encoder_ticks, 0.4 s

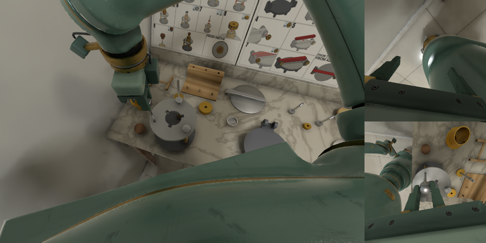R joints 112 10 -94 112 135 -101 55, 341 20 1063, 0 0 -100, 97 -24 0, 24. L joints -14 14 -27 64 15 -45 39, 118 235 468, 0 0 -100, 0 -100 0, 110. Torso joints 335. Base. Head -15 64. Camera 127 -16 1350, 42 -11 -90, -26 -97 0
3328,2163,983,3319,3587,902,2679,24,1888,2209,1739,2772,2223,1536,2493,110,335,0,0,2048,1878,2775

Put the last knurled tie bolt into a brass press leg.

3303,2163,982,3324,3563,899,2688,16,1890,2208,1739,2767,2223,1540,2492,110,336,0,0,2048,1878,2774
